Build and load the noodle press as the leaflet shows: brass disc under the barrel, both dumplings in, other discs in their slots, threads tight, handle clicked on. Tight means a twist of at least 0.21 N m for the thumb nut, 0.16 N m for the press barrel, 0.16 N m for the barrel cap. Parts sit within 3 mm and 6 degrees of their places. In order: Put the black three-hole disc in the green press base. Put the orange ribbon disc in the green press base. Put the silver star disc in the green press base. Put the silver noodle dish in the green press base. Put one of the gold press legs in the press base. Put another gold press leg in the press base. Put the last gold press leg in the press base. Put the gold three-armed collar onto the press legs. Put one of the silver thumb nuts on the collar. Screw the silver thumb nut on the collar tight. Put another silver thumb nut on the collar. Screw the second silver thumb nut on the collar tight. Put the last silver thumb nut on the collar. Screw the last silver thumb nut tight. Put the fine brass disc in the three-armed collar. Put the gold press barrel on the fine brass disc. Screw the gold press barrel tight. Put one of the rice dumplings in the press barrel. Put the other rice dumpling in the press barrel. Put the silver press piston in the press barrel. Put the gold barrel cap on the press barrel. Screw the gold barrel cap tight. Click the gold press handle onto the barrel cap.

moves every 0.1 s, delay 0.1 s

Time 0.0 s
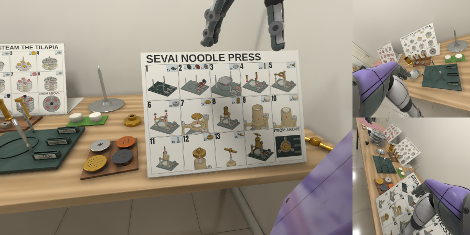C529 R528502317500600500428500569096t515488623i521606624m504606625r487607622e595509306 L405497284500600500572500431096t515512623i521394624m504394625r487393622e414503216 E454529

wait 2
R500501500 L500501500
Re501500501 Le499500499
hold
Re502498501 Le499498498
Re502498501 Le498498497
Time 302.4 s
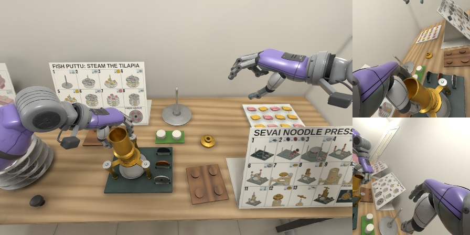C548 R549562335461587532434450556060t515510624i524585625m507585625r490540566e618563250 L460601316499600500431500428051t515486624i524420625m506421625r490458556e389561249 E500548

L503500498500502499500
hold
hold
hold
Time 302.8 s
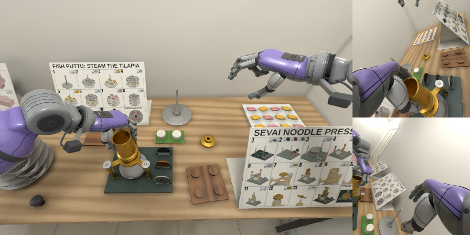C548 R549562335461587532434450556060t515510624i524585625m507585625r490540566e618563250 L461602316500600500429500429051t515486624i524420625m506421625r490458556e389562249 E500548

L500500500
L500503499
L500505499
L500504499500499500500
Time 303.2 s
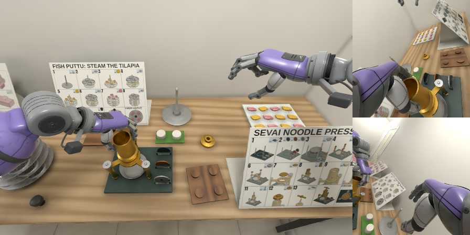C548 R549562335461587532434450556060t515510624i524585625m507585625r490540566e618563250 L461603316500600500430500429051t515486624i524420625m506421625r490458556e389562249 E500548

L500503499
L500504499
L500504500t503478496m500512498r500499500
L500504500
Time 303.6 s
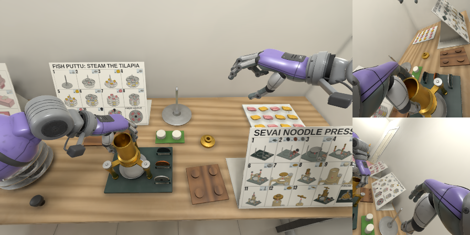C548 R549562335461587532434450556060t515510624i524585625m507585625r490540566e618563250 L461606315500600500430500428051t515486624i524420625m506421625r490458556e389563248 E500548

L500502500
L501501499
L501498499
hold
hold
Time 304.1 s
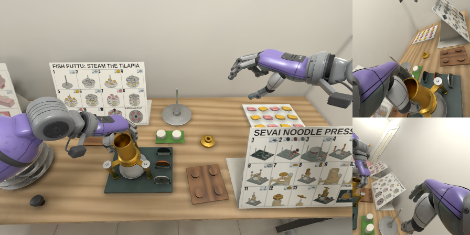C548 R549563335461587532434450556060t515510624i524585625m507585625r490540566e618563249 L461606316500600500430500428051t515486624i524420625m506421626r490457556e389563248 E500548

hold
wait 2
L501499499500520500500t502474495i498513498m500513497
L501499499499541501500t502472494i498514498m500514496
L500499500499550500500t503472494
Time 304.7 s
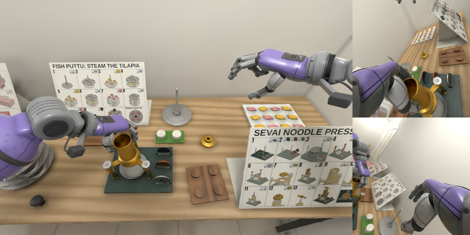C548 R549562335461587532434450556060t515510624i524585625m507585625r490540566e618563250 L461606316500600500423500436051t515486624i524420625m506421626r490457556e389562249 E500548

L500498499500550500500
L500498499500550500500
L500499499500551500500t502472494
L500499499500549500500
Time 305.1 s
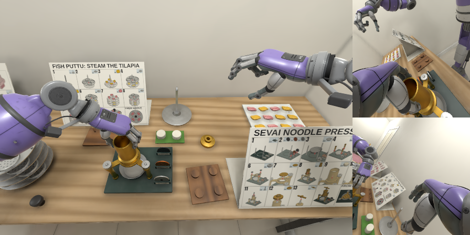C548 R549563335461587532434450556060t515510624i524585625m507585625r490540566e618563249 L461606316500600500400500503051t515486624i524420625m506421625r490457556e395563260 E500548

L500498499500549500500
L500499499500550500500
L500499499500547501500e523486533
L499498499500530501500
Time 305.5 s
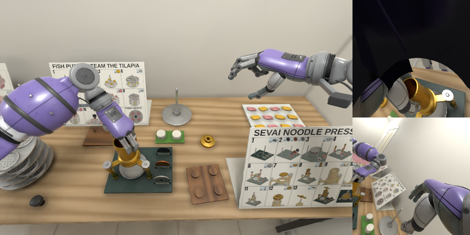C548 R549563335462587532434450556060t515510624i524585625m507585625r490540566e618563249 L461606316501600500433501574051t515486624i524420625m506421625r490457556e409563278 E500548

L499498499500511501500
hold
L499498499500500500500
hold
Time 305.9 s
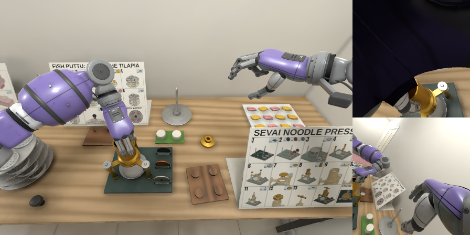C548 R549562335461587532434450556060t515510624i524585625m507585625r490540566e618563249 L461606315500600500448500585051t514486624i524420625m506421625r490457556e410561280 E500548

hold
L499500499t502479496i499510499m500511498e498495501
L499501499500499500500t501493500i500503500m500504500e496492501
L500500499500498500500t500501500i500499500m500499500e496493501
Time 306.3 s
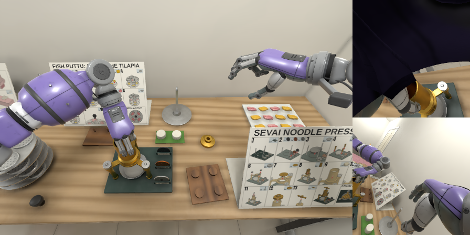C548 R549562335461587532434450556060t515510624i524585625m507585625r490540566e618563250 L461606316500600500448500585051t514487624i524420625m506421626r490457556e410561280 E500548

L500500500500494501500t500501500i500499500m500499500e495495498
L500501500500475501500t500501500i500498500m500498500
L500500500501455500500t501501500i500497500m500498500
L499501499500443500500t501505500i500494500m500495500r500501501
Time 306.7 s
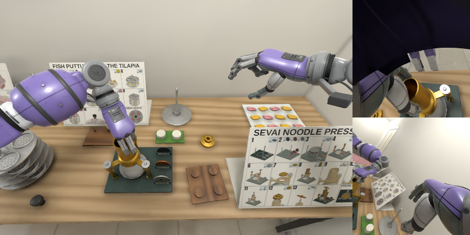C548 R549563335461587532434450556060t515510624i524585625m507585625r490540566e618563250 L461607316499600500429500570056t514489625i524418625m506419626r490457556e407559279 E500548

L499500499500442499500t501506500m500495500r500501505
L500500500501442499500t500503500i500498500r500503506
L500499501501442500500r500502506
L501499500501446499500t500499500r500501505
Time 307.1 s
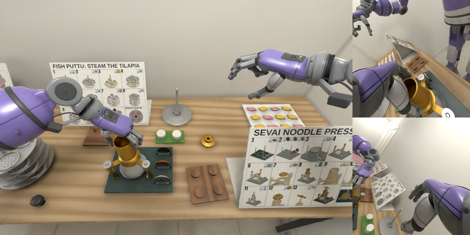C548 R549563335461586532434450556060t515510624i524585625m507585625r490540566e618563250 L461607316498600499401498486065t515494625i524413626m506414626r490460562e391557259 E500548

L501499500501451499500
L501500500501454499500r500500502
L501500500501453500500e496501490
L501499499501452500500
